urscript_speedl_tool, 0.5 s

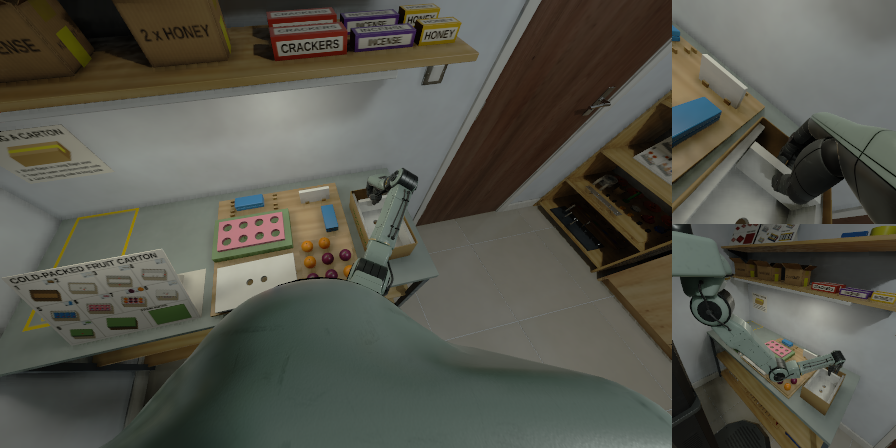R 161 764 621, -1 100 1, -30 -1 95, 11, tips 20 41 148, 27 71 150, 5 70 149, -16 68 145. Base. Head -12 57. Camera 871, 0 84 54, 100 0 0

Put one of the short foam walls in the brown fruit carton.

speedl(in_tool([0.000, 0.001, 0.021, 0.00, 0.00, 0.00]), a=5)
rq_move(255)
set_thumb([0.000, 0.000, 0.000])
set_index([0.000, 0.000, 0.000])
set_middle([0.000, 0.000, 0.000])
set_ring([0.000, 0.000, 0.000])
set_base([0.000, 0.000, 0.000])
set_head([0.00, 0.00])
